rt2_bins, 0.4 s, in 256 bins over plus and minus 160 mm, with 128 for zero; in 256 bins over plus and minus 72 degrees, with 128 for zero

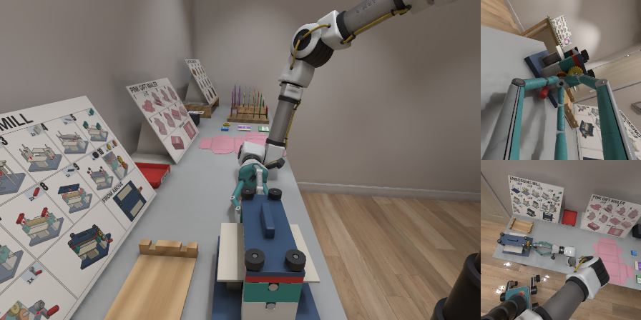R 425 -275 61, 34 94 -6, 78 -24 58, 15, tips 0 -12 199, 12 8 199, -13 8 199. Base. Camera 633 127 364, -34 -86 -38, -93 35 5

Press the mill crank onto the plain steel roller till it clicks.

0 130 135 127 128 128 128 255 128 129 128 128 128 128 128 128 128 128 128 128
